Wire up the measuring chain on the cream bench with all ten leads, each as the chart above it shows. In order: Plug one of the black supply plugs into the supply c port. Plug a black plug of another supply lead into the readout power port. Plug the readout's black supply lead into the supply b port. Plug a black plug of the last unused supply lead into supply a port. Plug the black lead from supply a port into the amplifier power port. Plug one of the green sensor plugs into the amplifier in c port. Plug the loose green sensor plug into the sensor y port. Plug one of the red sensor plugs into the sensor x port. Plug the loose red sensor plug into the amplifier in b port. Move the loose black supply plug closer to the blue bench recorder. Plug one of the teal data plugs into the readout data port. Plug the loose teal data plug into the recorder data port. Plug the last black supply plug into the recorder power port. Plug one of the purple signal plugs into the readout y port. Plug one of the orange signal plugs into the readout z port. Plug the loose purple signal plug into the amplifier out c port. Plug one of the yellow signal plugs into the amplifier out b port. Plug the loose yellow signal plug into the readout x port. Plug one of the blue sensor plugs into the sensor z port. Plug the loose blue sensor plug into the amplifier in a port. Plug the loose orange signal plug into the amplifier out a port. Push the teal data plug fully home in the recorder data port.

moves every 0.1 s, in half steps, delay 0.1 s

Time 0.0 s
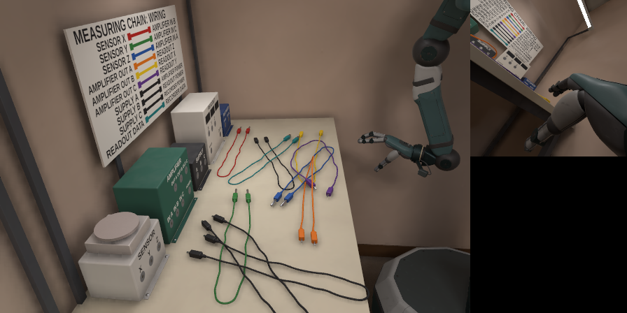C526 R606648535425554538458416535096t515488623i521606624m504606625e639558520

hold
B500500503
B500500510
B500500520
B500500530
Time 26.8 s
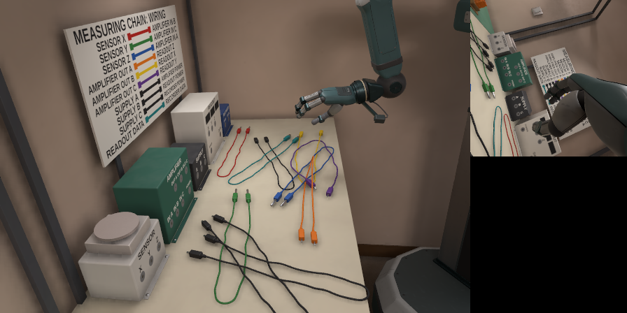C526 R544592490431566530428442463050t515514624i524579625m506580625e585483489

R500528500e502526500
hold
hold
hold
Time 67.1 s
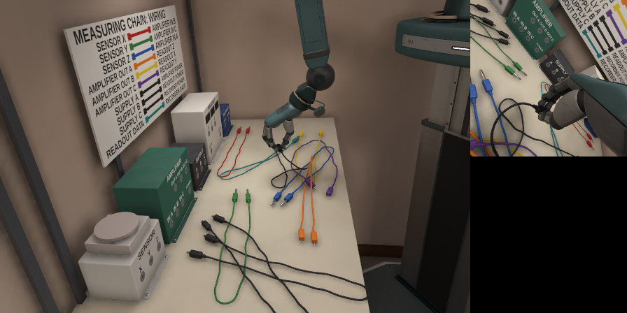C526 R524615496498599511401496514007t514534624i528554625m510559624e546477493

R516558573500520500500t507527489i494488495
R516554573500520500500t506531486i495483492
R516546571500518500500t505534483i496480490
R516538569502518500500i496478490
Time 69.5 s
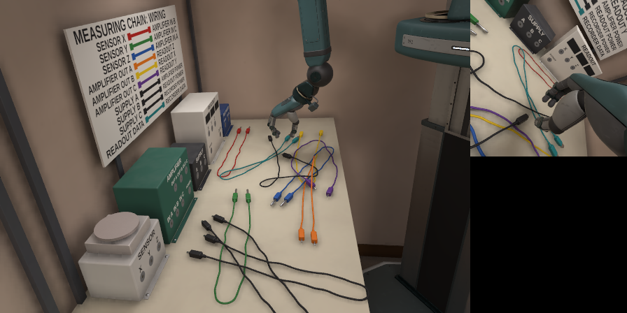C526 R530616525505598519405499530032t515523624i524571625m506570625e555476512

Rm500500501
hold
hold
hold
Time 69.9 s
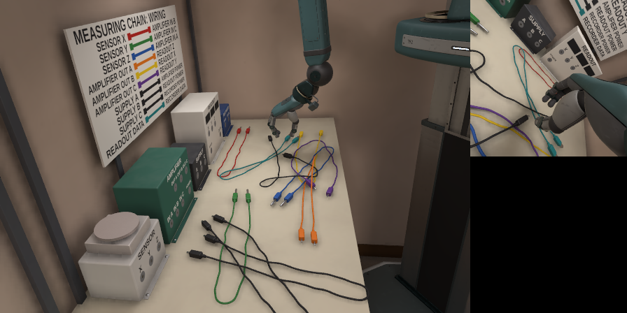C526 R530616526505598519405499530032t516523624i524571625m506571626e555476512

hold
R491504527500506500500
R480508559500512500500
R473510586498514500500
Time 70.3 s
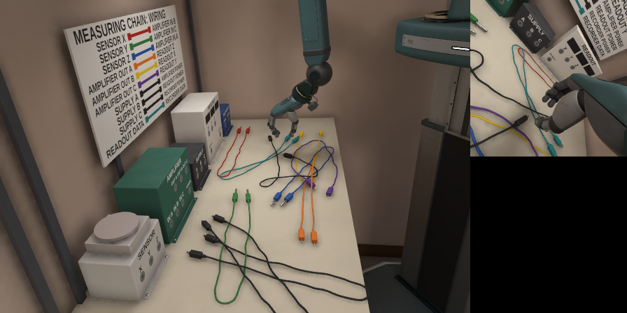C526 R529617530506598518406499533032t516523624i524571625m506570626e556477514

R469510602498516500500
R466514610498518500500
R466518612498516500500
R472530596500512500500
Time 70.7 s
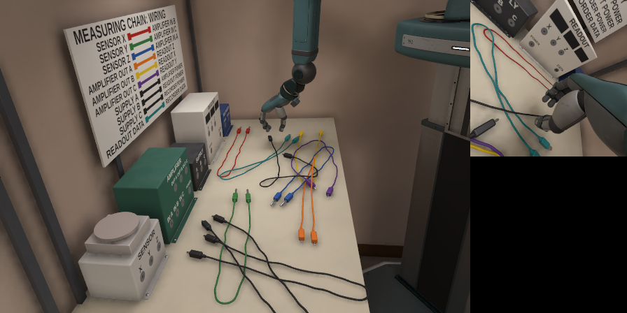C526 R522620552508598516410500545032t516523624i524571625m506570626e560483523

R480540573500510502500
R489540544
R495534523
R499520508
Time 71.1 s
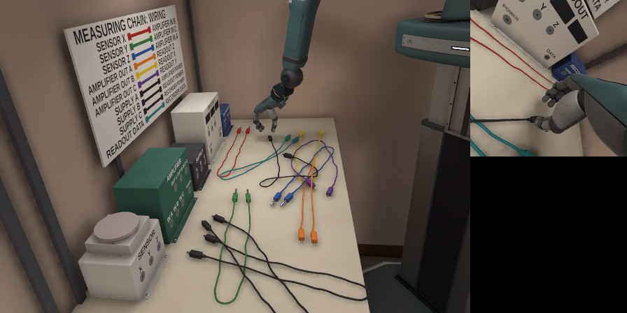C526 R518628565509599515413500550032t515524624i524571625m506570626e561493527

R500508502500500500500
hold
hold
R514476496504496498500m500499500
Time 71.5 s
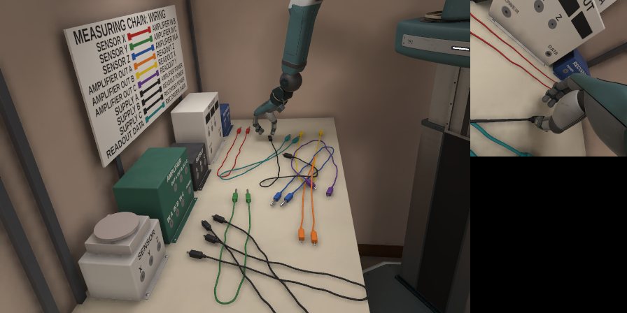C526 R518630566509599515413500550032t515524624i524571625m506570626e561494527

R528448495506492495500t500507499i499497500m500496499
R542426493509488491500t500501500i499500500m500499500
R551412492509486489500t500509498i499495499m500495498
R555402492511484487500t500498500i500499500m500501500
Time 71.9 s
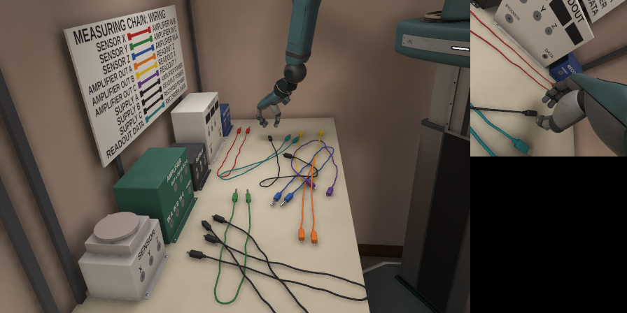C526 R524617565512597521410502544027t516527624i523569625m506568625e565478526

R557398492510484485500m500501500
R557402492508484485500m500502501
R553410492509486487500t500498501
R544426495507488489500
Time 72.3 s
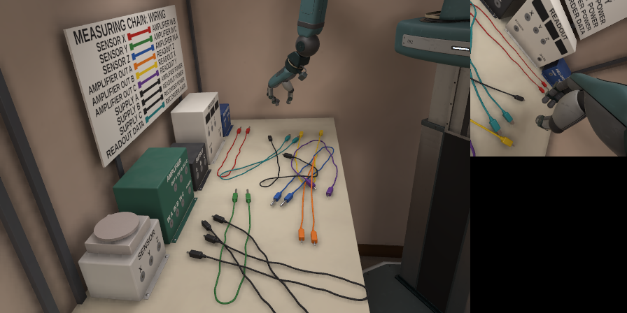C526 R536596563518594530406508533028t515526624i523568625m506568625e575457521

R534444496505492491500
R520470500
hold
R502500504500500498500
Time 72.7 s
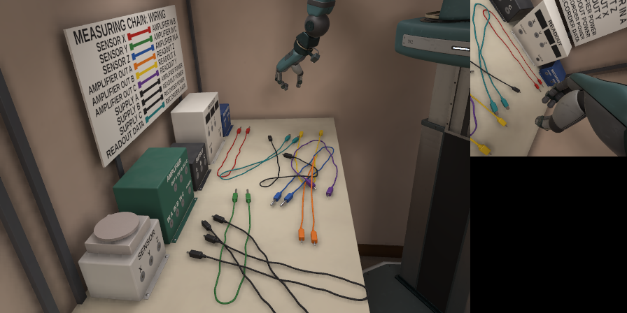C526 R542586562521592534405511529028t515525624i523568625m506569625e579450518

R500500502
R498504500500500500500t500499500i500502500m500501500
R486524504498504502500
R473550509495508507500
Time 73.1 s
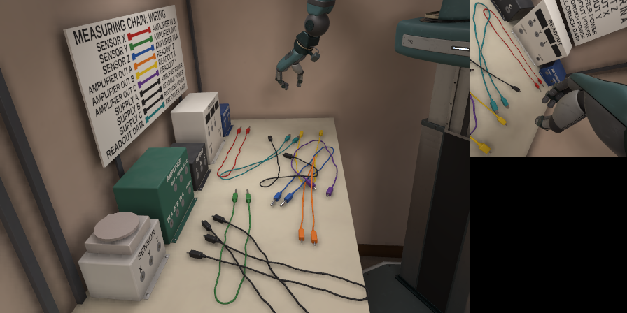C526 R542587563521592534405511529029t515525624i523569625m506569625e578452519

R459576513493512511500
R449594514491516513500
R445602514489518513500
R445602514490518515500
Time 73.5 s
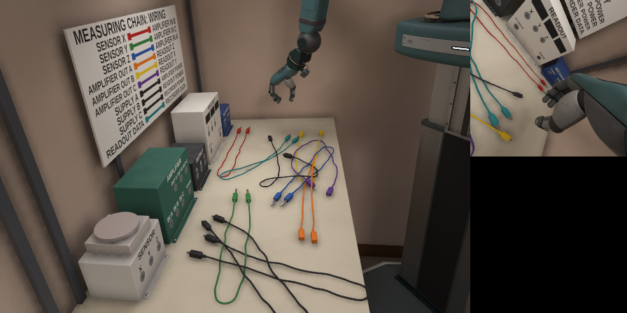C526 R533604566517595526408506538030t515524624i523570625m506569625e569470526

R451598512491514513500
R463588508495510511500
R476568505497508508500
R486548502
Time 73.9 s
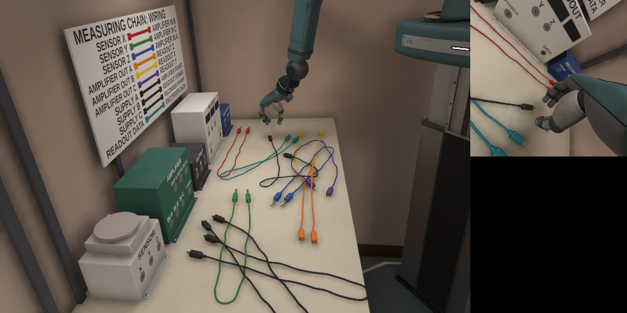C526 R523625568512598519412501547030t515524624i523570625m506569625e564490529

R494526499
hold
hold
hold
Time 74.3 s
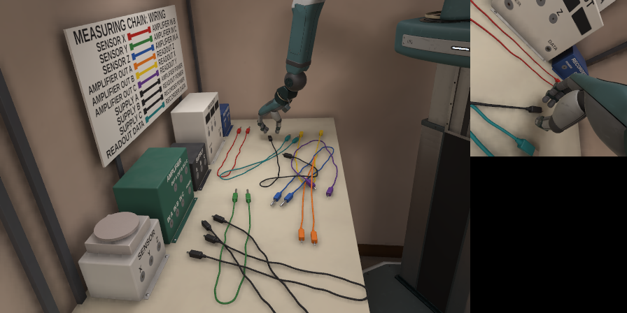C526 R522630568511598518412500548030t515524624i523570625m506569625e563494529

R492508501t500497500i500502500m500503500
R488518501
R488526499t500498500m500502500
R492528499500500502500
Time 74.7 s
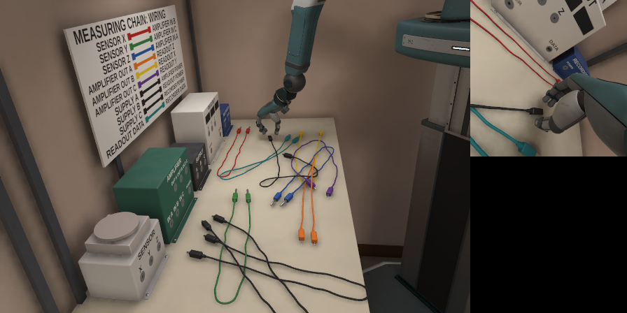C526 R520632568510598518412500548035t515522624i523572625m506572625e562498528

R496526500
R500522500500500500500
hold
R502504498
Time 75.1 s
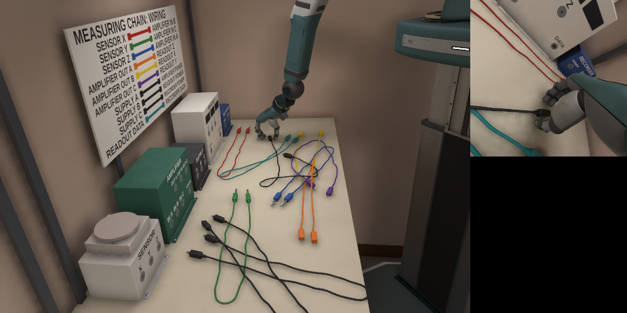C526 R519637568510598518412500548035t515522624i523571625m506572625e562502528

Rt500506500i501496500m500495500
hold
Rt500505500m500495500
Rt500505500i500496500m500495500
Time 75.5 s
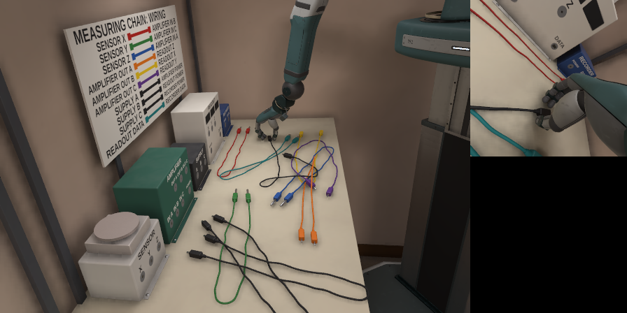C526 R519637568509598519412499548026t515527624i524569625m506567625e562502528

Rt500504500i500496500m500495500
Rt500504500i500495500m500495500
Rt500504500i500495500m500494500
Rt500505500i500495500m500494500
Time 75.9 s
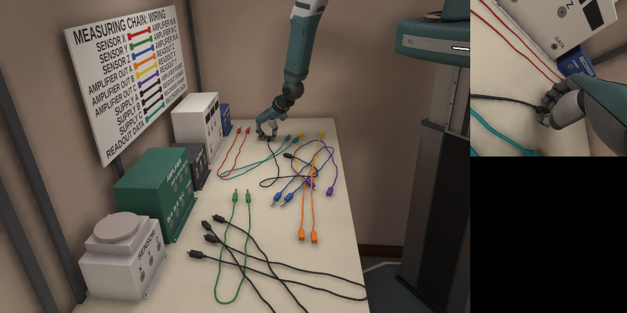C526 R519637568509598519412499548017t515531625i524565626m506561626e562502528

Rt500499500i500494500m500500499
Rt500499500i500494500m500501499
Ri500494499
Ri500493500
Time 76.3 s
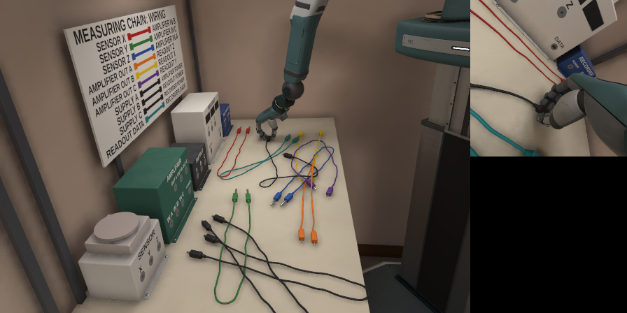C526 R519637568509598519412499548015t515531625i524560626m506561625e562502528

Ri500494500
Ri500494500
Rt501509498i499496498m500497499
Rt502524492i497490496m499490496
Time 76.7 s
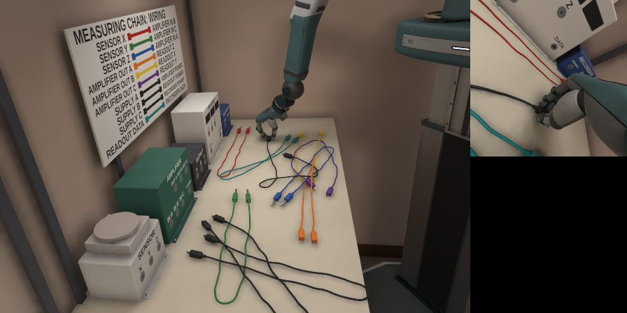C526 R519637568509598519412499548013t515530625i524555626m506561625e562502528

Rt504536483i496484492m499485492
Rt505537481i496481490m499483491
Ri495480490
Ri497479490
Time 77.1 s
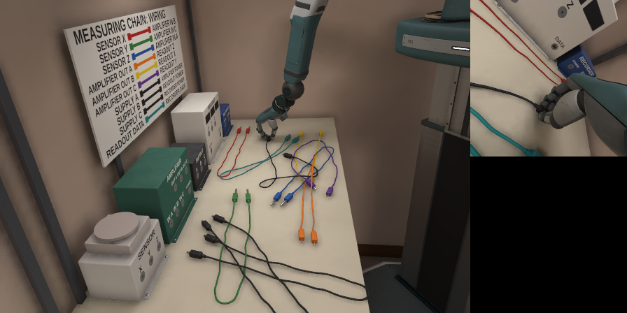C526 R519637568509598518412499548008t514535624i521557626m507558624e562502528

Ri498478490m498485493
Rm498484492
hold
hold
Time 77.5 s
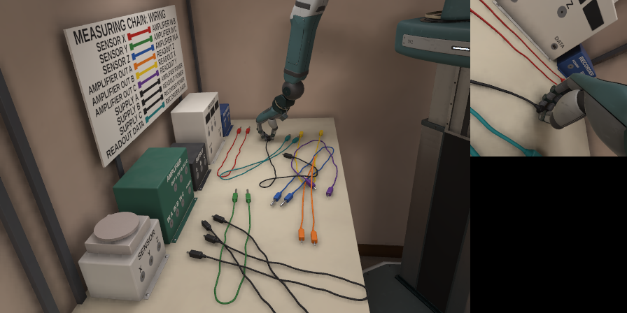C526 R519637568509598519412499548007t513535624i526555625m507559625e562502528

R502502498t507536482i494481491
R502484498
R500462496500496498500
R490438485503486492500t508530487i500481492m498488494
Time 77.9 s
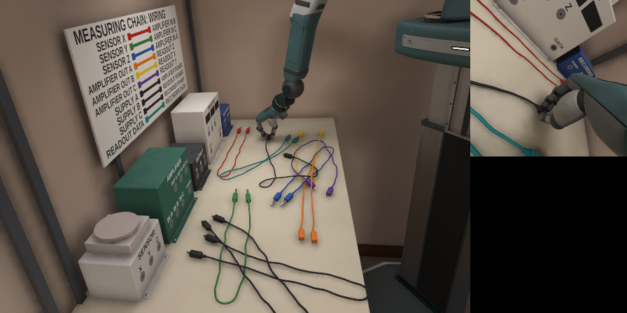C526 R519633568510598519412500547007t512535624i519556626m507558624e562498528

R480426468505476487500t508526489i501483493m498490495
R470420451506466481500t507528489m498489495
R463422438507456475500t506532485i493484492m499486493
R458432430509448473500t507535483i495480491m499485493
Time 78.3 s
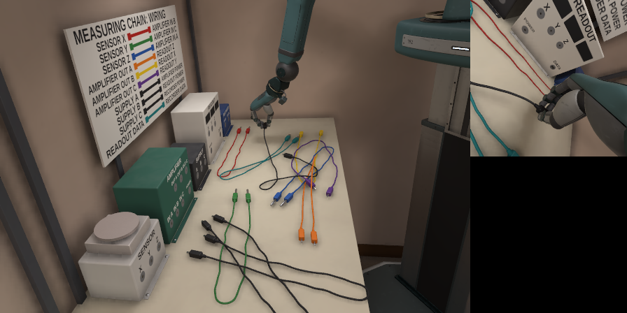C526 R514616558517595527403510524008t515534624i523556626m506558624e559481520

R458444426509446475500t507537482i496479490
R457460424509444475500i497478490
R460478426509444475500
R460490426509444477500
